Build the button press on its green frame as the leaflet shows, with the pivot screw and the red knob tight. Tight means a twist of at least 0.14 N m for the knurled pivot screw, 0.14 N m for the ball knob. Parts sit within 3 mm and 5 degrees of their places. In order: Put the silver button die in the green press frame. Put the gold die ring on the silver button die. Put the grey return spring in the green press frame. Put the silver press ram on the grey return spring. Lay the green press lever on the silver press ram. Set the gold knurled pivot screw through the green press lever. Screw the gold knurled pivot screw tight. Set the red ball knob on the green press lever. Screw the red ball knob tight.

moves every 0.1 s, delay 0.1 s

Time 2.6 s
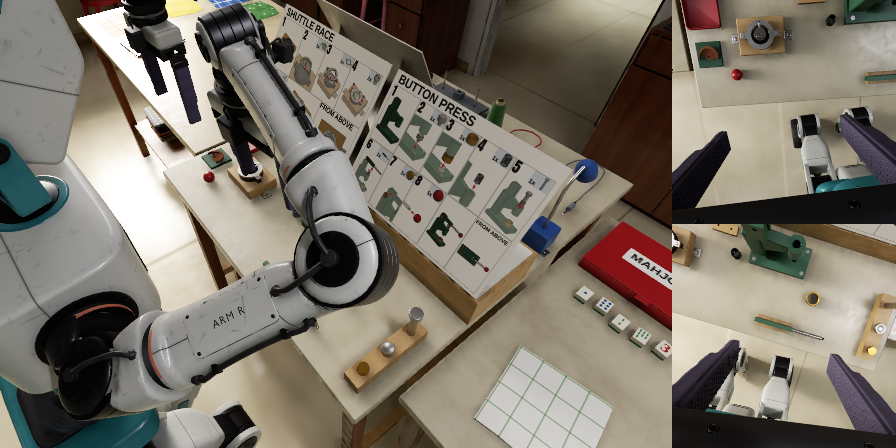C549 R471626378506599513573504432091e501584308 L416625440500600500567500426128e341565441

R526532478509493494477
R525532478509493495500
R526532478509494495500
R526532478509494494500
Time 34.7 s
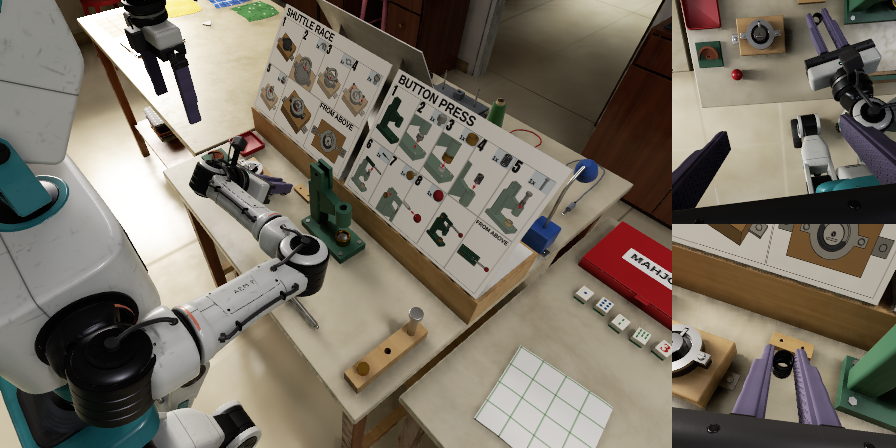C549 R464690449547564561579501438023e482644354 L416625440500600500567500426128e341565441

R503481472
R507482474
R512482476
R515481477
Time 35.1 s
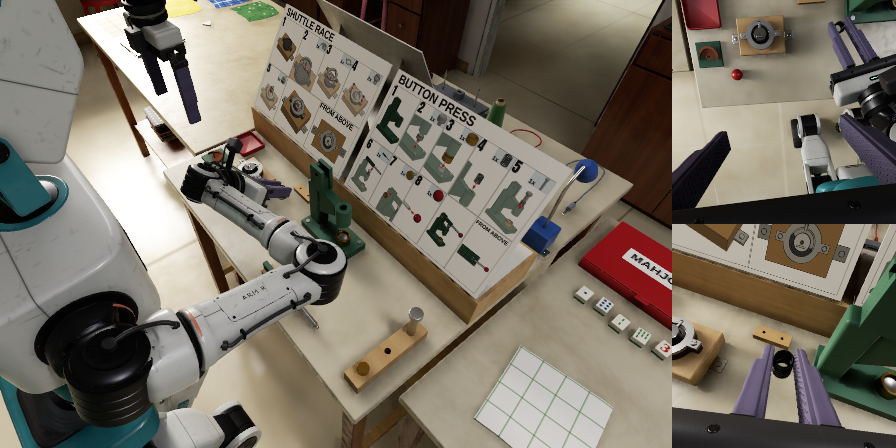C549 R466681437547564561579501438023e489641348 L416625440500600500567500426128e341565441

R516482476e518489480
R516483475
R517484475
R517485475
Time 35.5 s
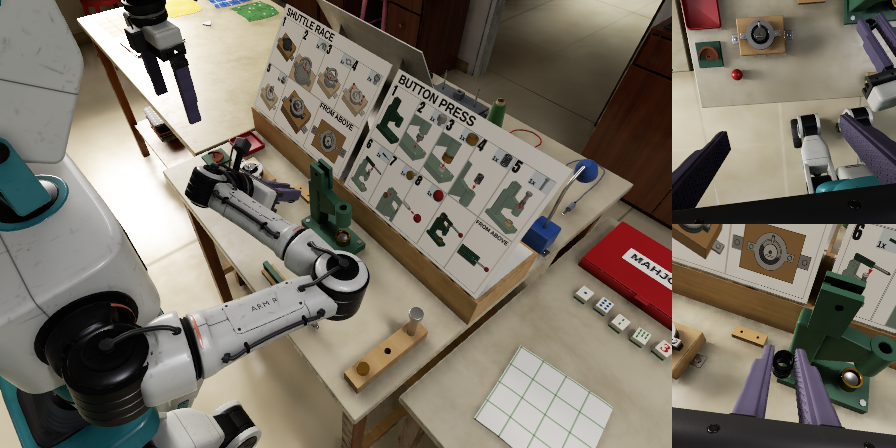C549 R473673426547564561579501438023e497637339 L416625440500600500567500426128e341565441

R518487476
R519489478e514491474
R525490481
R530491484
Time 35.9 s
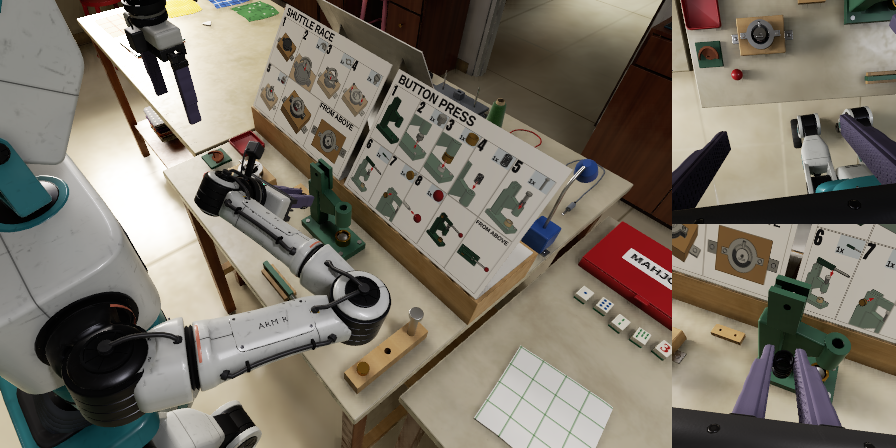C549 R481668416548564561578500438023e504634328 L416625440500600500567500426128e341565441

R532493489
R532495496
R529499502
R524503507
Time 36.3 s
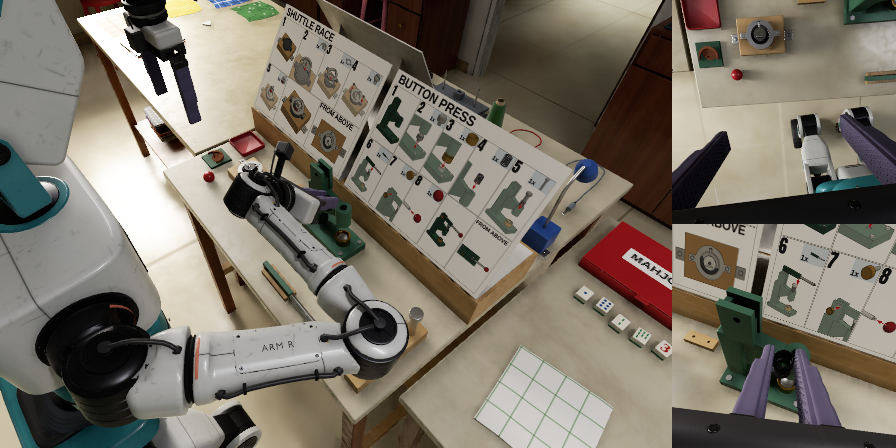C549 R495665412548564560578500438023e508632314 L416625440500600500567500426128e341565441

R518505508e501499495
R513505506
R507503503
hold
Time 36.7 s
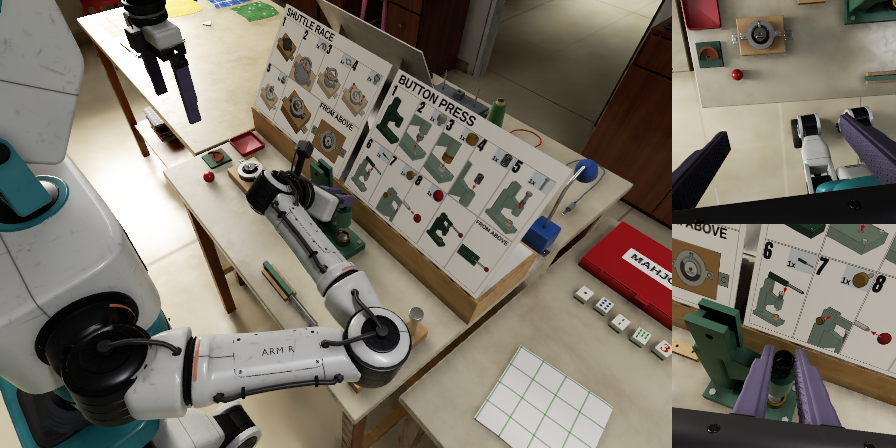C549 R503667415548564560578500438023e509632312 L416625440500600500567500426128e341565441

hold
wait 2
R499501501
R499502501
R500502500
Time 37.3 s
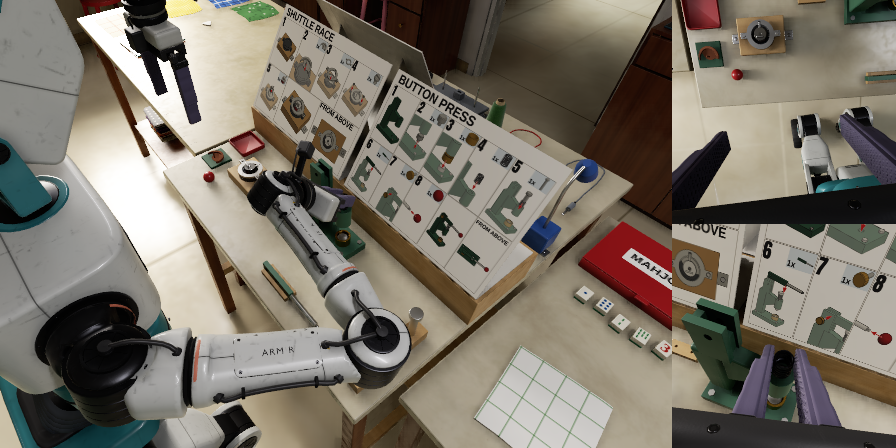C549 R503667415548564560578500438023e509632312 L416625440500600500567500426128e341565441

R500502500
R500502500
R500502500
R500502500
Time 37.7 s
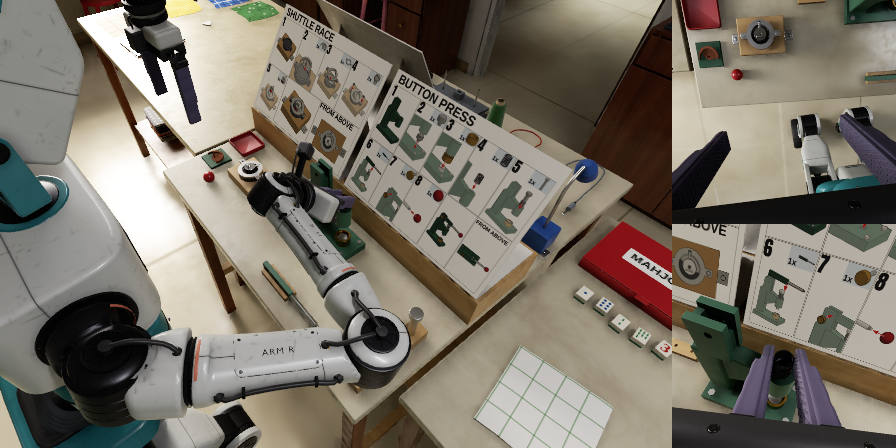C549 R503668415548564560578500438023e509633312 L416625440500600500567500426128e341565441

hold
R500500500
hold
hold
hold
hold
hold
R500501500
hold
R500502500
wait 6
R500501499
hold
R499500499
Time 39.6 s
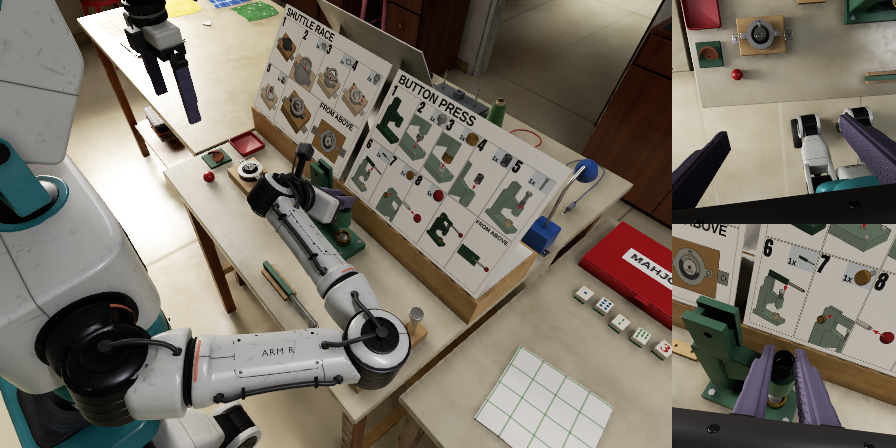C549 R502668415548564560578500438023e509633311 L416625440500600500567500426128e341565441

R499500499
hold
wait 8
R500500501500500500527
hold
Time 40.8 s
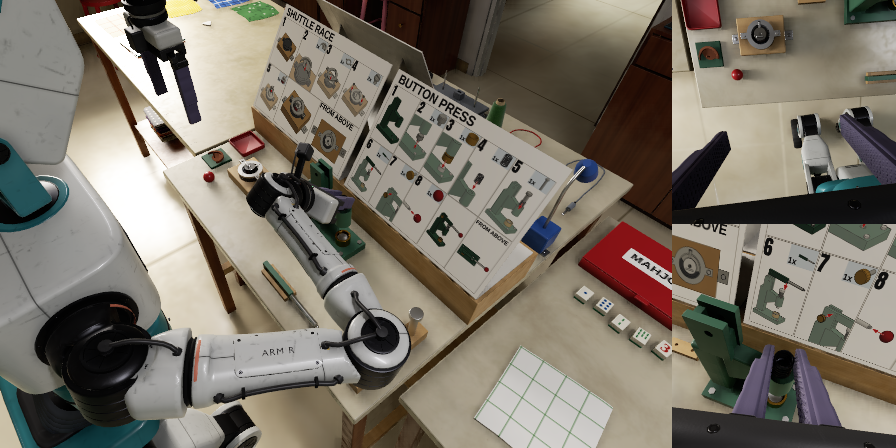C549 R502668415548564560578500438023e509633311 L416625440500600500567500426128e341565441

hold
hold
hold
hold
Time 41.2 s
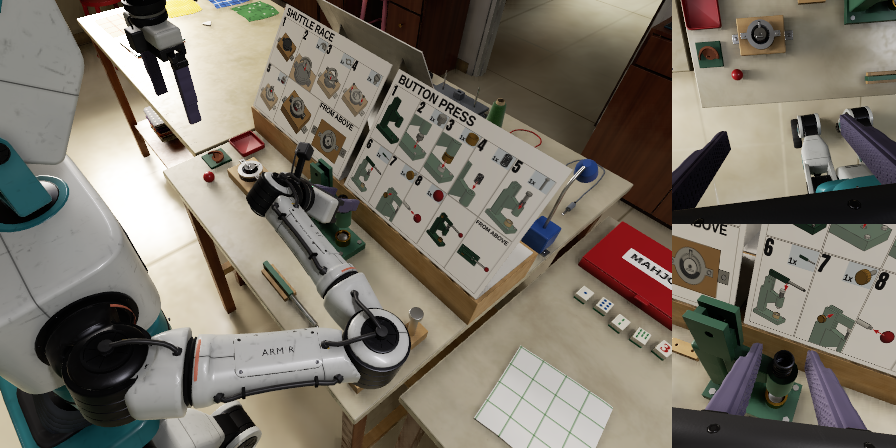C549 R502668415548564560578500438050e509633312 L416625440500600500567500426128e341565441

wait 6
R498498496
R495496492
R493494491
R492494492
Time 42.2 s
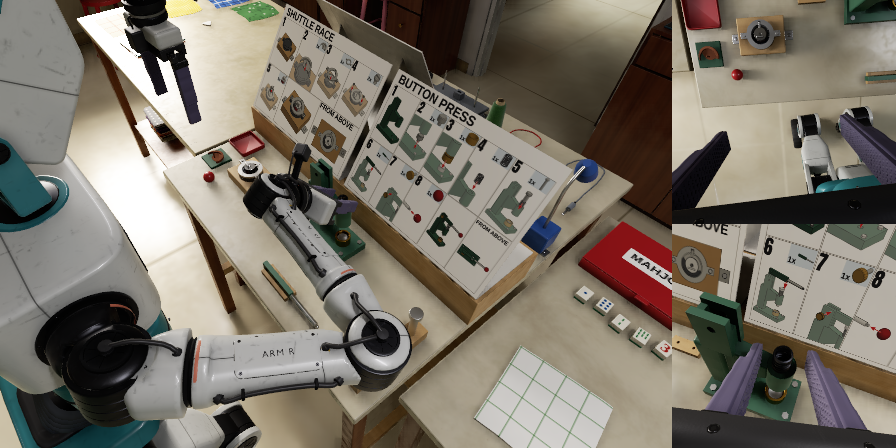C549 R501667413548564560578500438050e509632311 L416625440500600500567500426128e341565441

R493494492
R493494492500500501500
R493495492
R494495491
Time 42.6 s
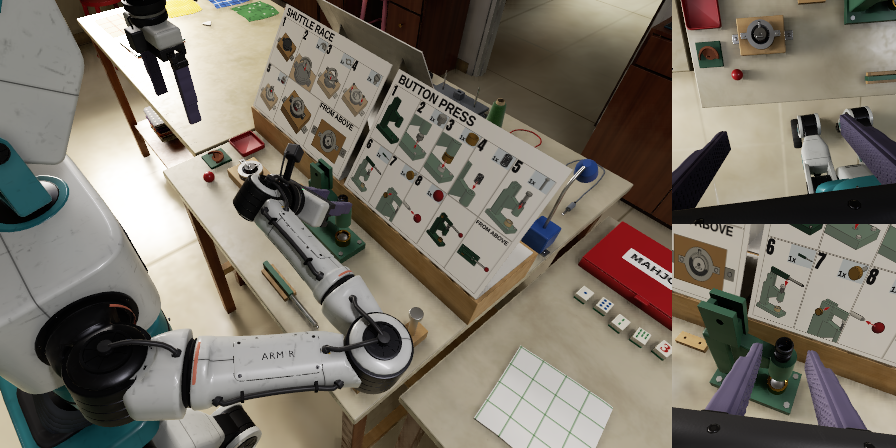C549 R498664409547564560578501438050e509632309 L416625440500600500567500426128e341565441

R497494488498500501500
R500493484497500502500
R502492478495500504500
R504492472493500505500
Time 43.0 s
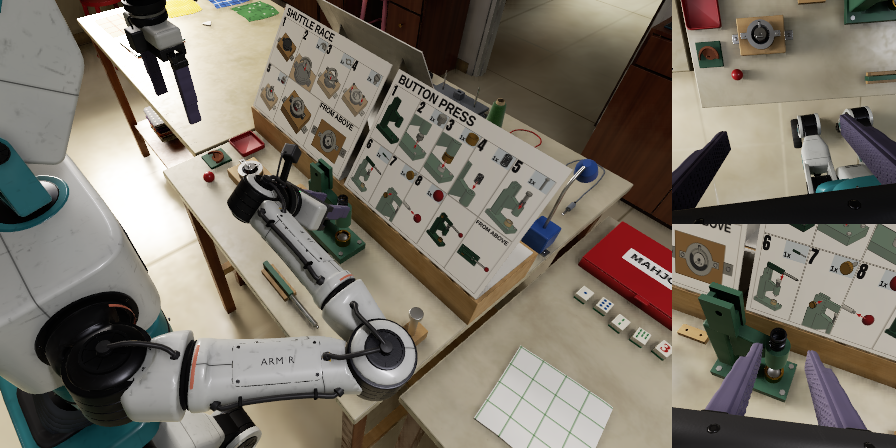C549 R497662403546567558578501438050e510630306 L416625440500600500567500426128e341565441

R509494469492500507500e502486472
R515498467491500508500 Le500500500
R521501466489501509500
R525503467488501509500
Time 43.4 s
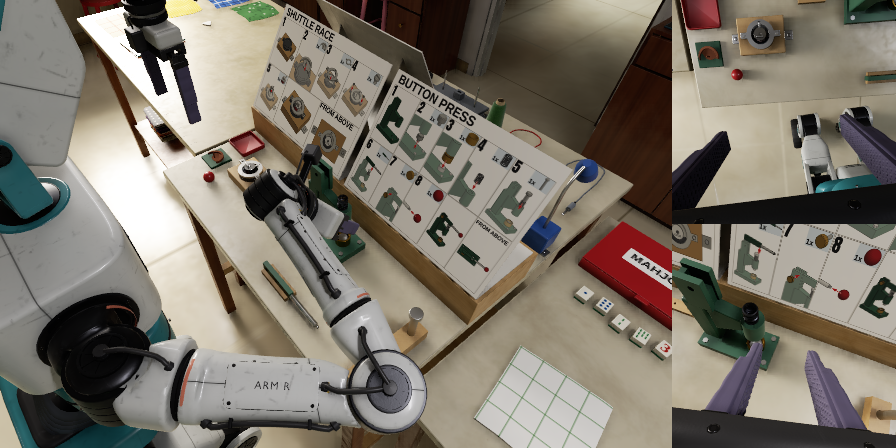C549 R502659389538578549578501438050e510624294 L416625440500600500567500425128e341566441

R528506468488500509500
R530505468489500509500
R531505468489500509500
R531506469488500509500
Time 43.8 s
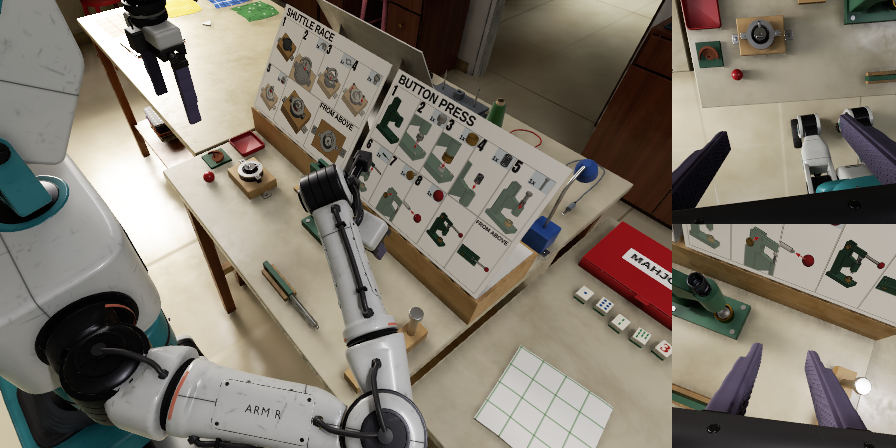C549 R514662375526590534578501438050e509622283 L416625440500600500567500426128e341565441

R531507471488500509500
R529508472488500509500
R526509473488501509500
R522510474489501509500
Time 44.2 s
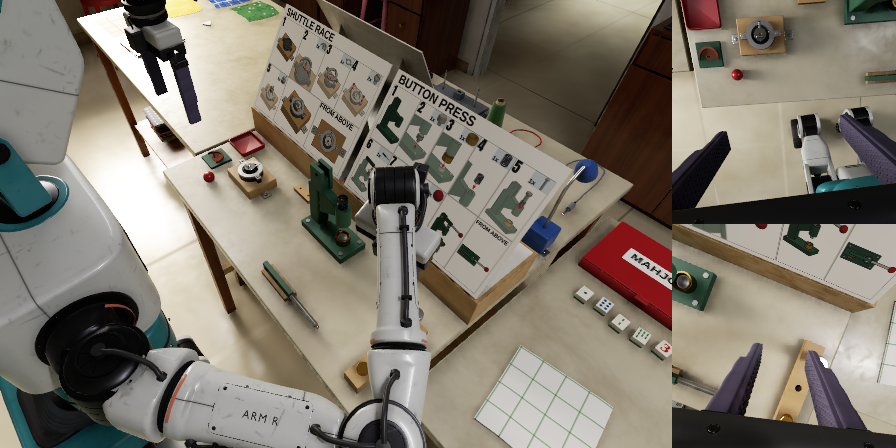C549 R527665362512598517578502438050e508622280 L416625440500600500567500426128e341565441

R517512478490500507500
R513515482491500506500
R508517487493500504500
R505515491496500502500
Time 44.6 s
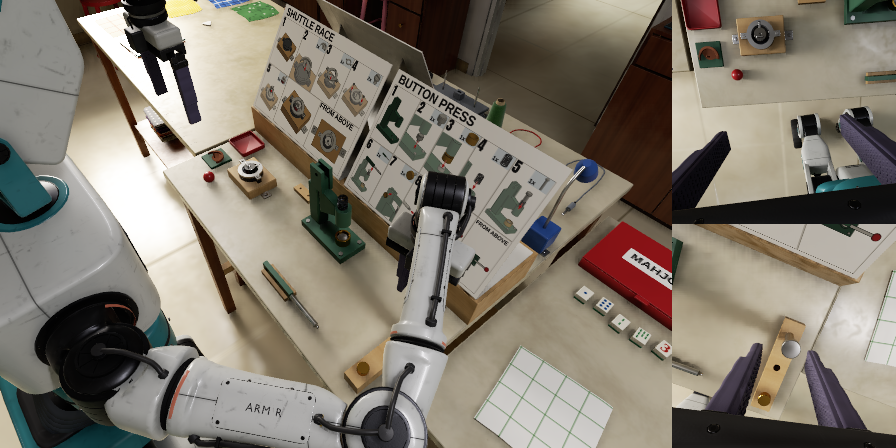C549 R534670353500600503578502437050e509622283 L416625440500600500567500426128e341565441

R502509495
R501503499499500500500
R500500500
hold
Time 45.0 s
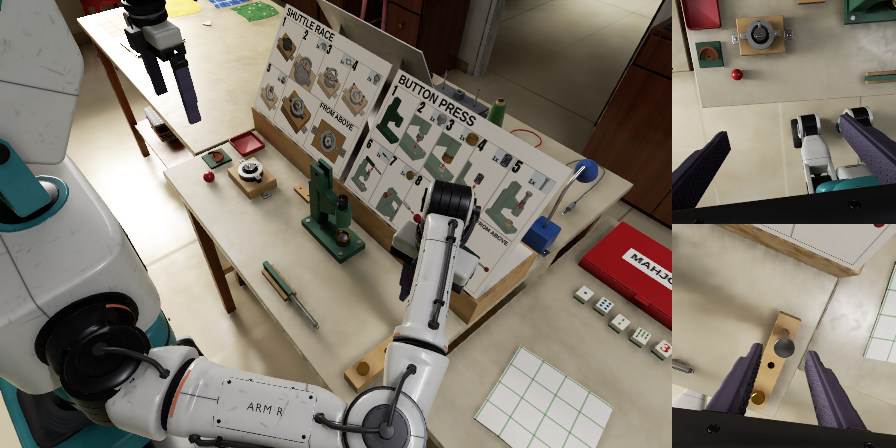C549 R535674351499600501578501437050e509624284 L416625440500600500567500426128e341565441

hold
hold
R501507500
R501514500
R500516500
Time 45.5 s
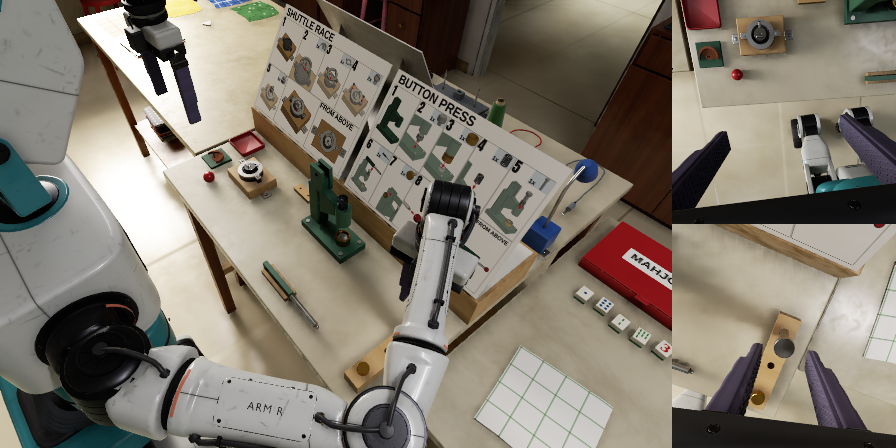C549 R535675351499600500578501437050e509624284 L416625440500600500567500426128e341565441

R500516500
R500516500
R501514500
R500509500
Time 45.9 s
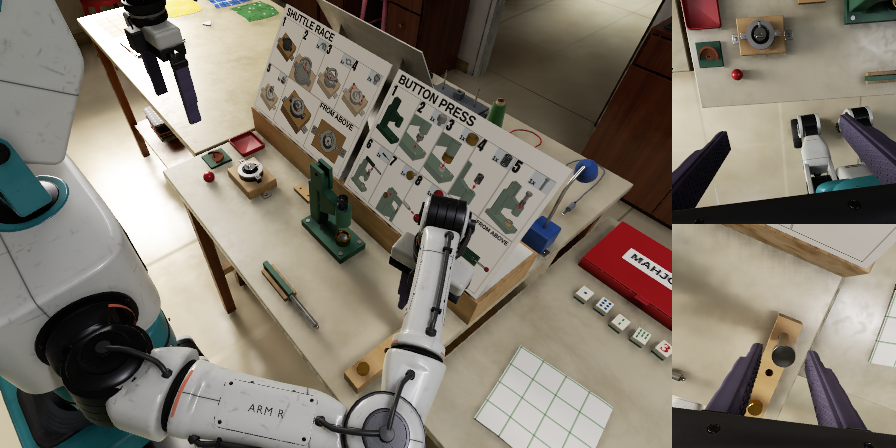C549 R535682351499600500578501437050e509627283 L416625440500600500567500426128e341565441

hold
hold
hold
R500500500501500500460
R500500500501500500460
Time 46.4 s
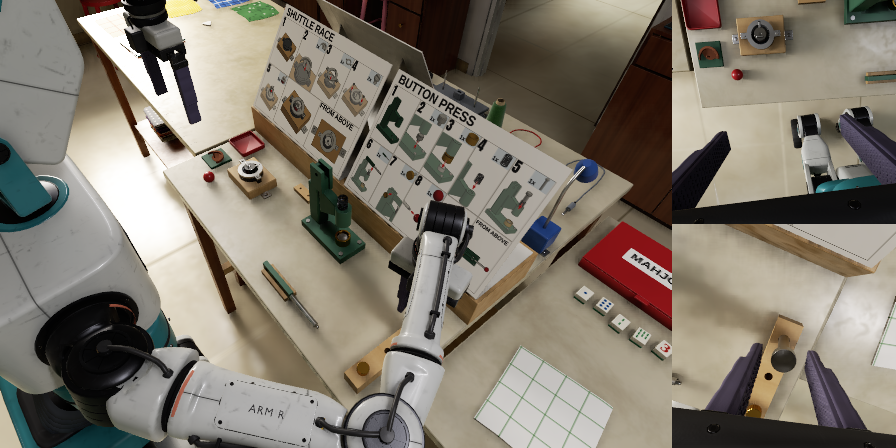C549 R535684351499600500578501437050e508628283 L416625440500600500567500426128e341565441

R500500500500500500460
hold
R500500500500500500460
R500500500500500500473
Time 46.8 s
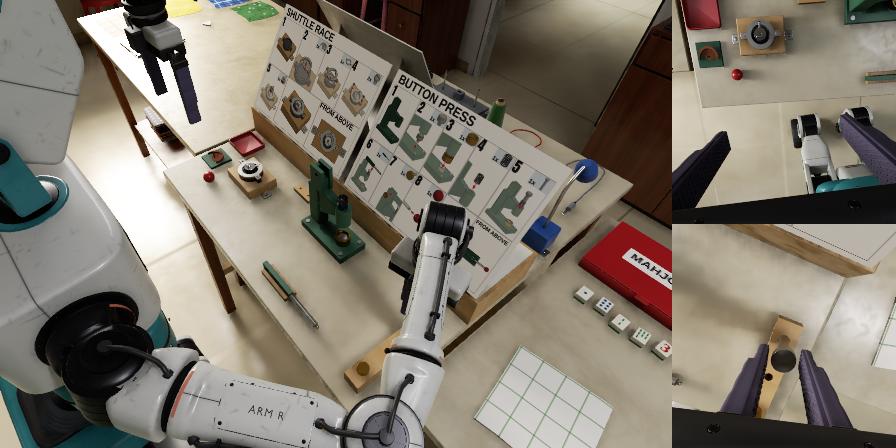C549 R535684351499600501578501437027e508628282 L416625440500600500567500426128e341565441

hold
hold
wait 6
R500494500e500494500
R500489500 Le500500500
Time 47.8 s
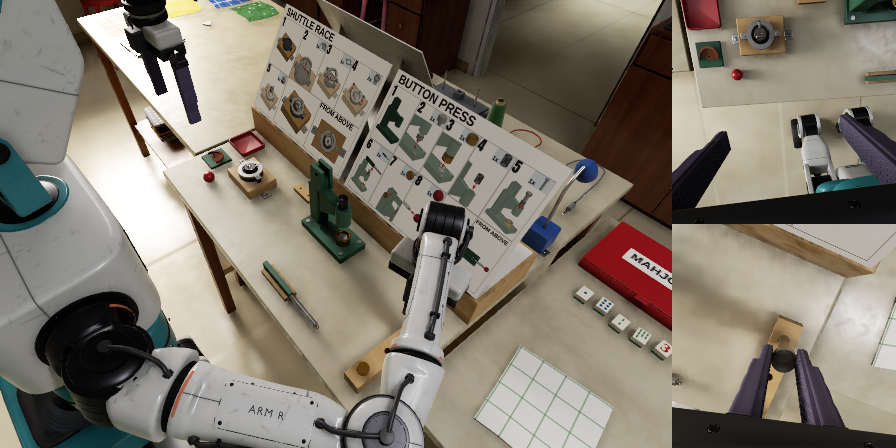C549 R535684351499600501578501437027e508628282 L416625440500600500567500426128e341565441

R500486500500500499500
R500485500
R500484500e501491501
R500485500
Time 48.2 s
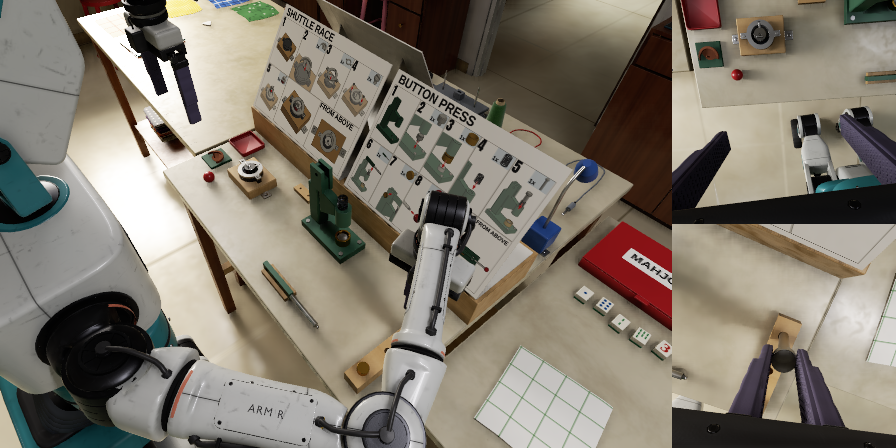C549 R535678351500600501578501437027e509626283 L416625440500600500567500426128e341565441

R498483502
R496480504
R494474507
R492468511e502484512
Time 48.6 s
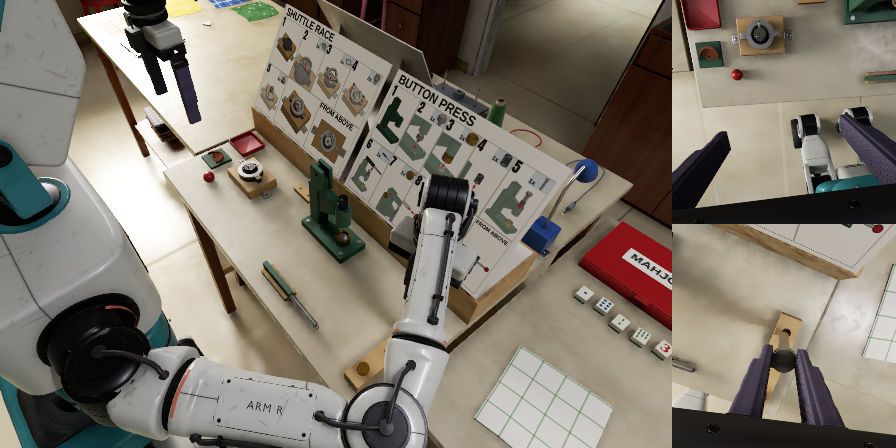C549 R534670352500600501578500437027e509623284 L416625440500600500567500426128e341566441

R490466516e502476516
R488468521e501471519
R486470527e499469523
R485470532e496467528
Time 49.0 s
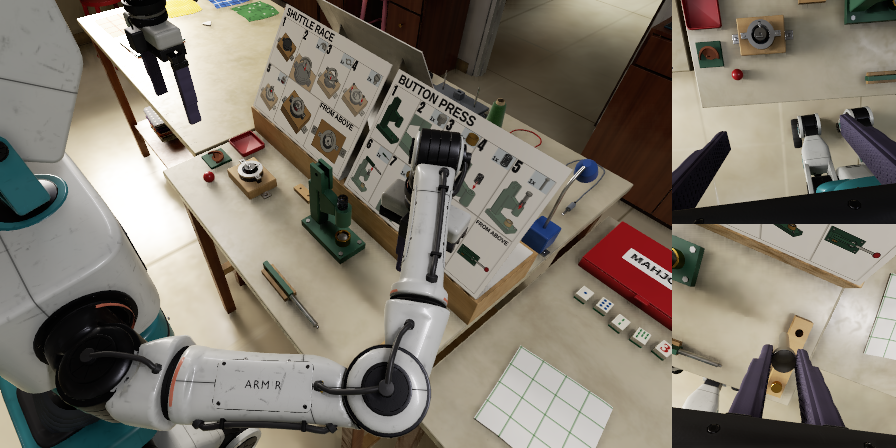C549 R529656360500600501578500437027e510613291 L416625440500600500567501426128e341564441

R484472537e495471533
R483474541e493473537
R483478542
R482481543
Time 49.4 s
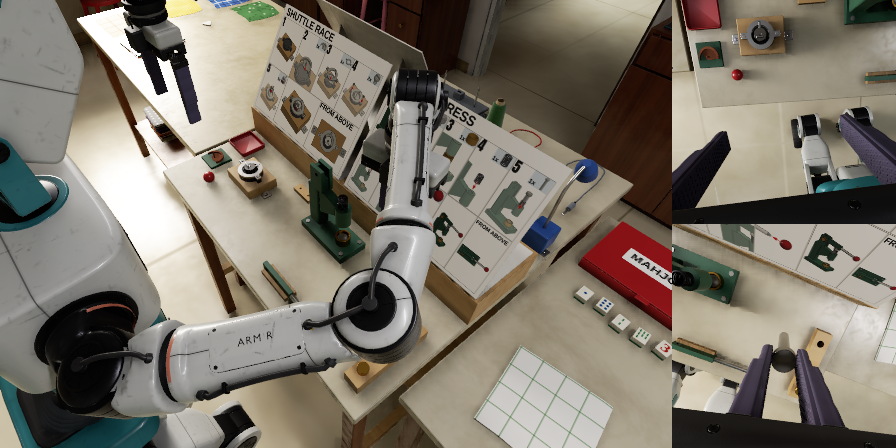C549 R522644377500600500578500437027e507600305 L416625440500600500567501426128e341565441

R481485543e486487541
R480488542
R479493540
R477498538
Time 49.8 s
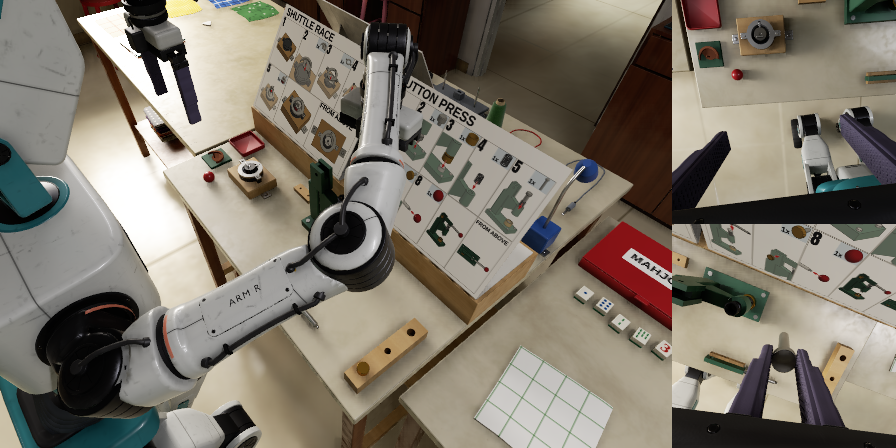C549 R513638396500600500578501437027e501594324 L416625440500600500567500426128e341565441

R477501534
R478502530
R482503523e487498520
R487503516
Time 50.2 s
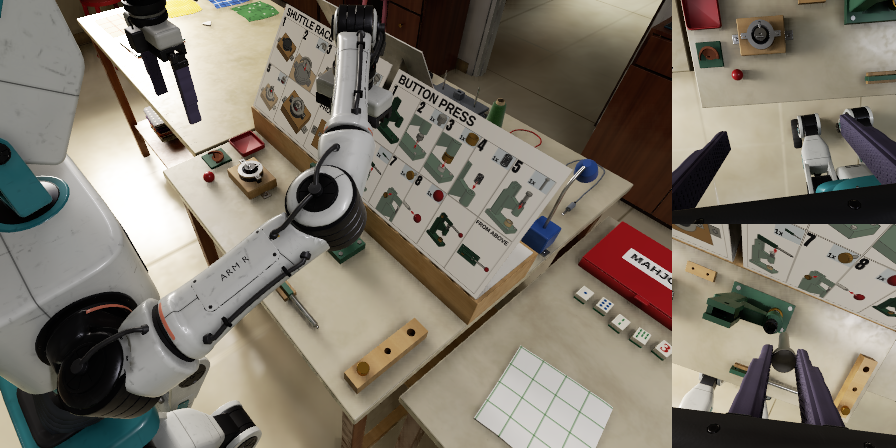C549 R503639410500600500578500437027e494594338 L416625440500600500567501426128e341565441

R493501509
hold
hold
hold
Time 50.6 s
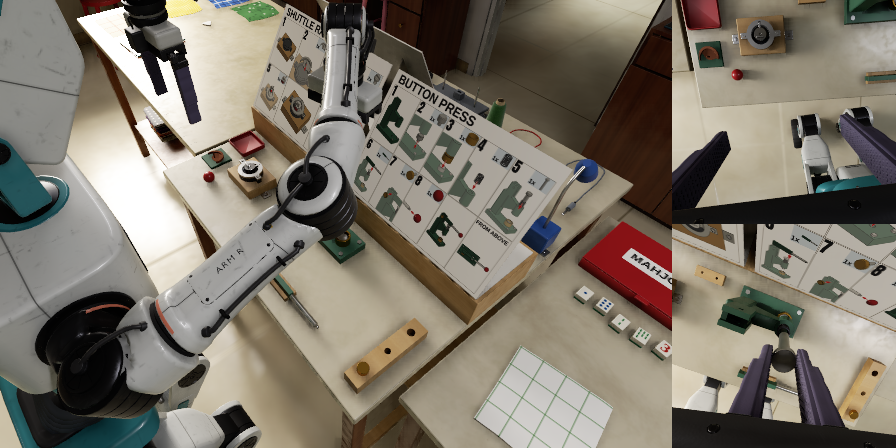C549 R501640413500600501578501437027e491594342 L416625440500600500567500426128e341565441

R500501500
R500503500
R501504501
R501505501
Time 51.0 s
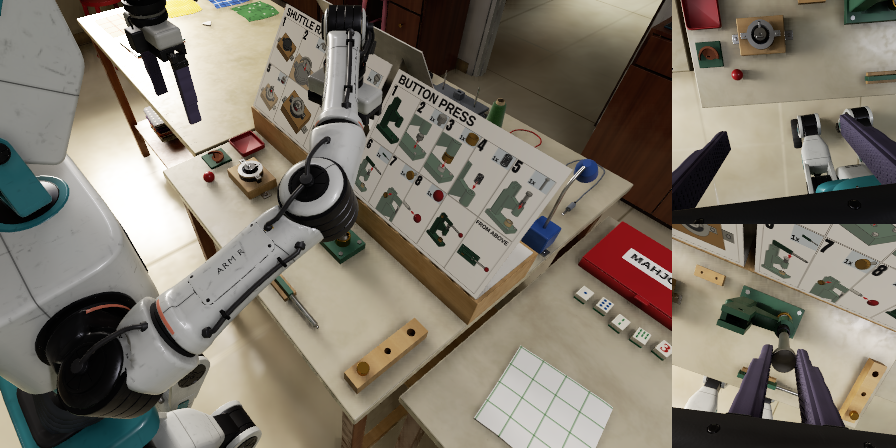C549 R501640413500600501578501437027e491594342 L416625440500600500567500426128e341565441

R500505501
R500504501
hold
hold
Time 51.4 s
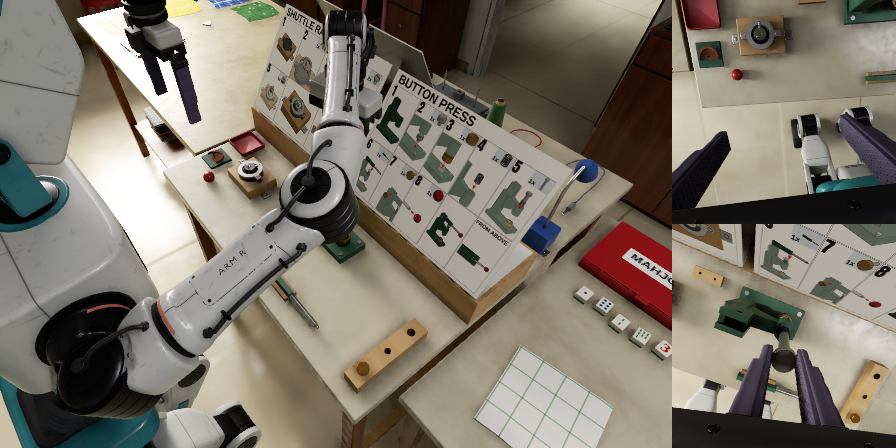C549 R501643414500600501578501437027e492595342 L416625440500600500567500426128e341565441

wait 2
R499500501
R499501501
hold
R500502500
R500503500
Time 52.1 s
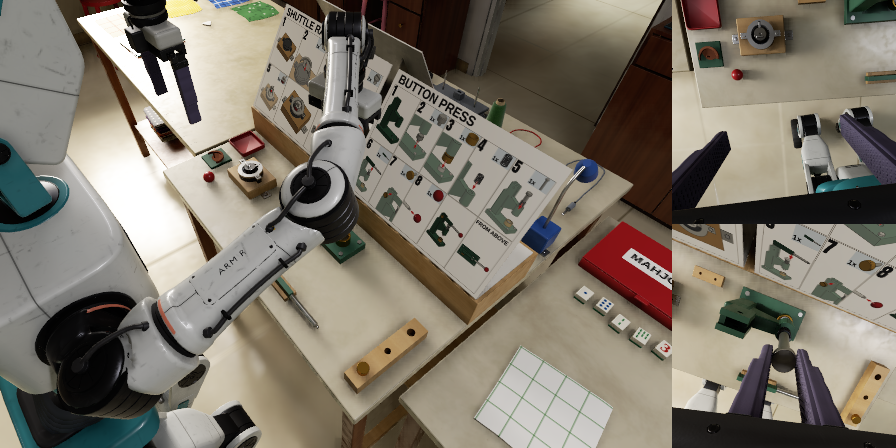C549 R501643414500600501578501437027e492595342 L416625440500600500567500426128e341565441

R500503499
R500503499
R500504500
R500505500
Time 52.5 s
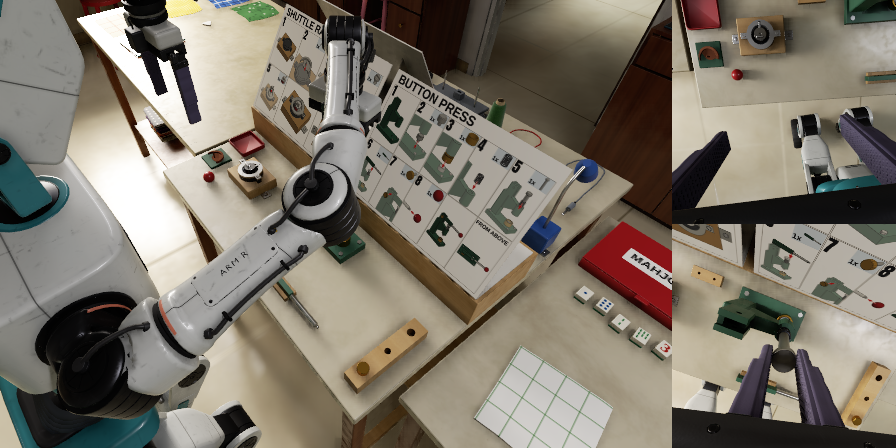C549 R501645414500600501578501437027e492596342 L416625440500600500567500426128e341565441

R500505500
R500505500
R500505500
R501505500
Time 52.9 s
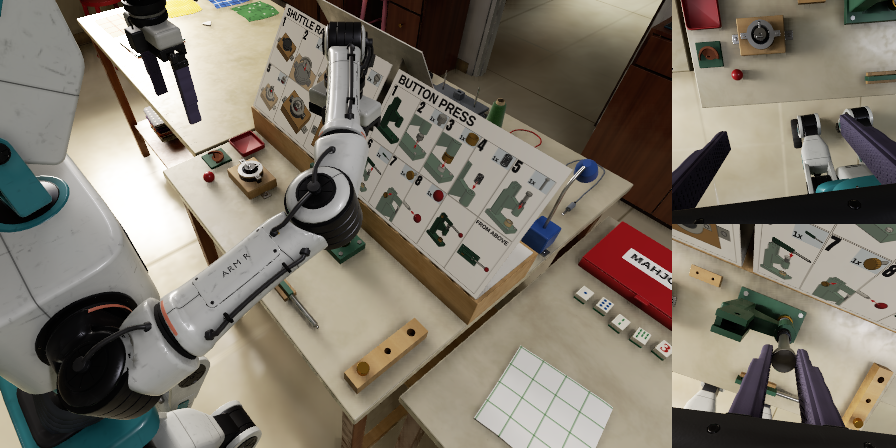C549 R501647414500600501578501437027e493598342 L416625440500600500567500426128e341565441

R501504500
R501504499
R501504499
R500503500
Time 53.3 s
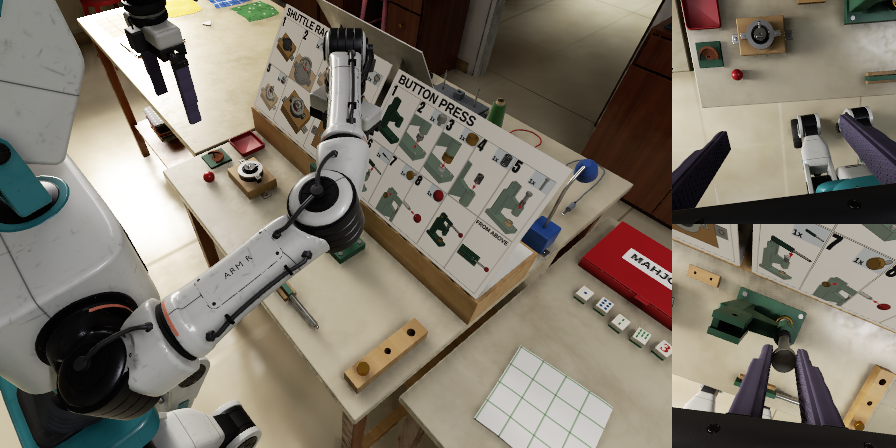C549 R501649414500600501578501437027e494599341 L416625440500600500567500426128e341565441

R499502500
hold
R500500500
hold
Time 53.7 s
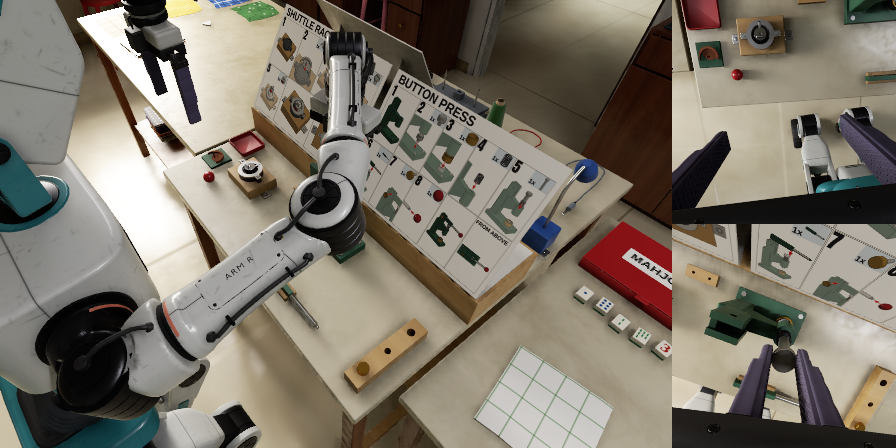C549 R501651414500600501578500437027e494599341 L416625440500600500567500426128e341565441

hold
hold
R500501500
R501502500
R500499500
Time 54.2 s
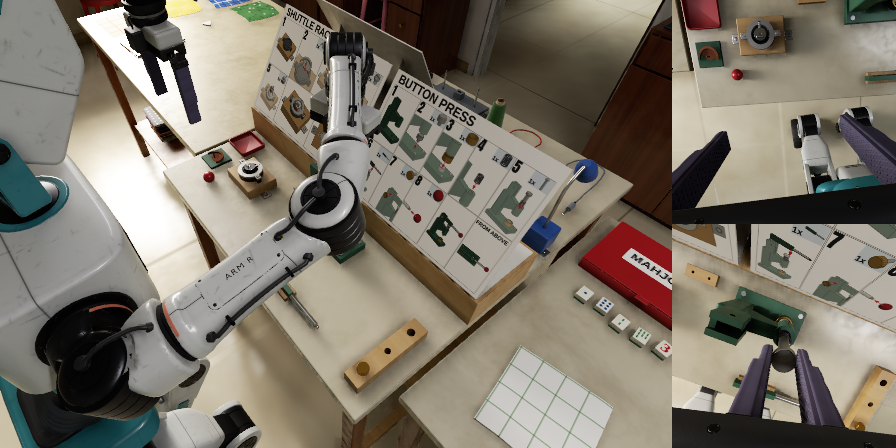C549 R501651414500600501578500437027e494599341 L416625440500600500567500426128e341565441

hold
R500498500
hold
hold
hold
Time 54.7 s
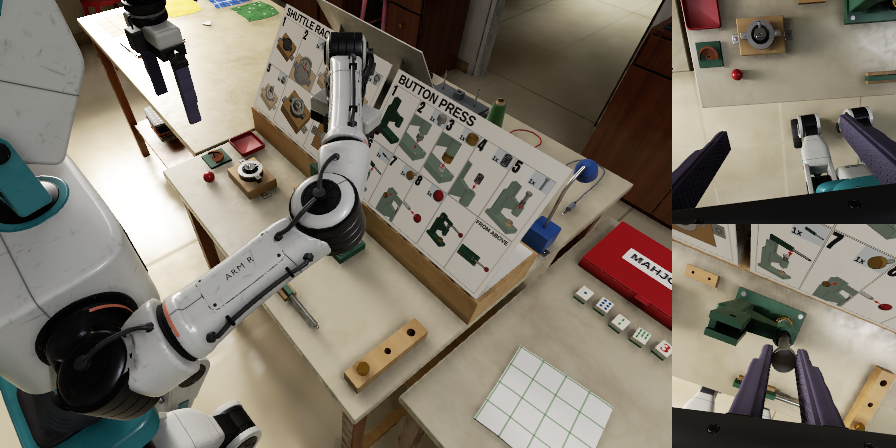C549 R502651414500600501578501437027e494599341 L416625440500600500567500426128e341565441

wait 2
R499499499
hold
R500500499
R500501500
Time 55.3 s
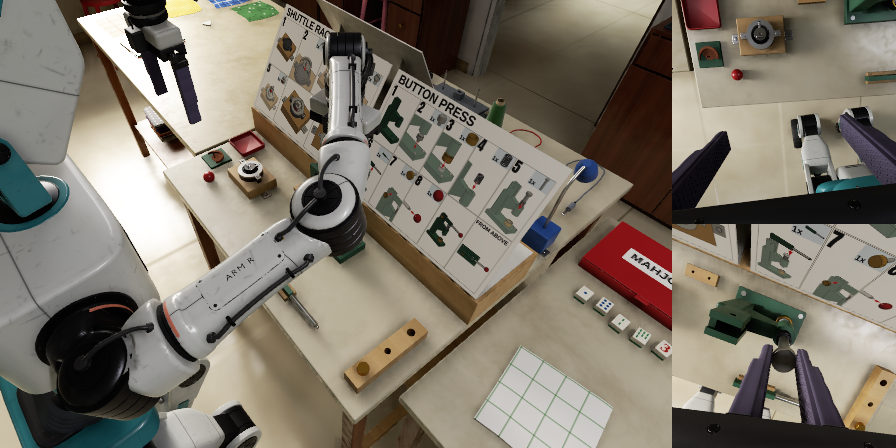C549 R501651414500600501578501437027e495599341 L416625440500600500567500426128e341565441

R500502500
R500502500
R500502500
R500502500
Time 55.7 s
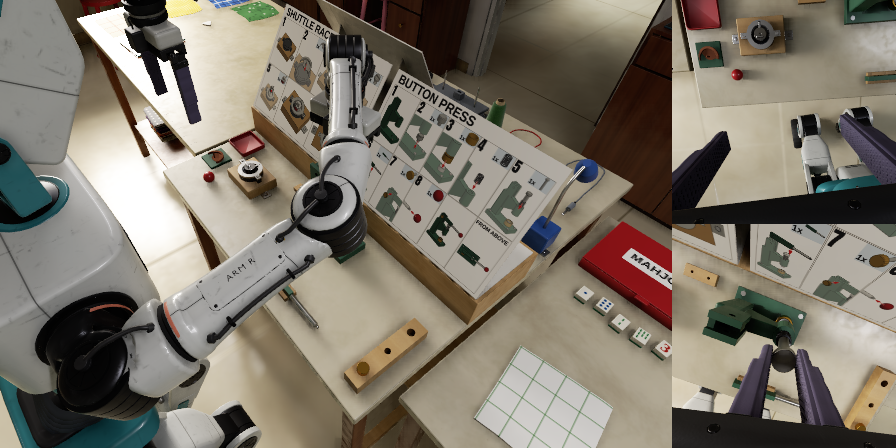C549 R501652414500600501578501437027e495600341 L416625440500600500567500426128e341565441

R500502500
R500502500
R500503500
R500504500
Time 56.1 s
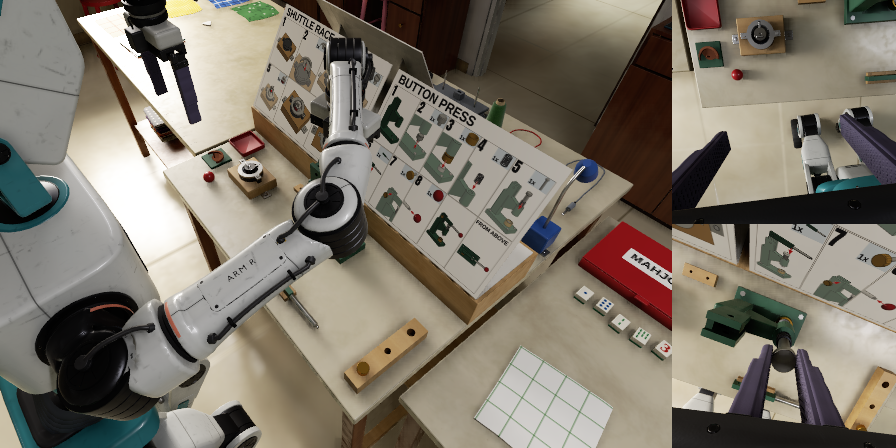C549 R501653414500600501578501437027e495601341 L416625440500600500567500426128e341565441

R499505499
R499505499
R500505500
R500505500
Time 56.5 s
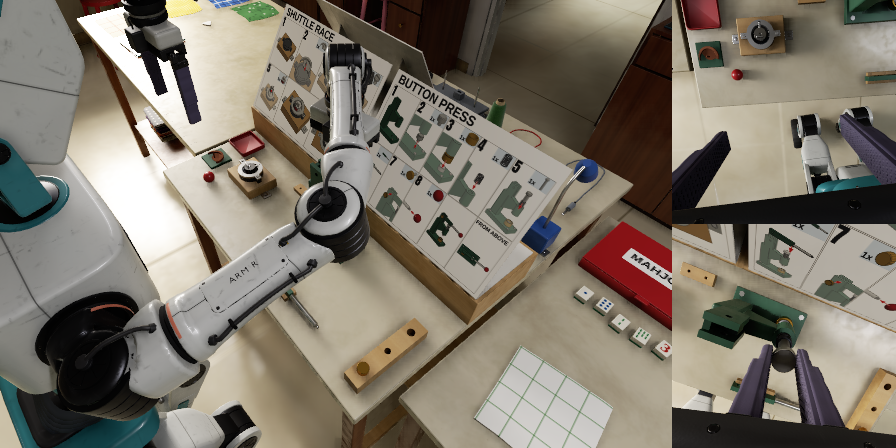C549 R501655413500600501578501437027e496602340 L416625440500600500567500426128e341565441

R500505500
R500505500
R500505500
R500505500
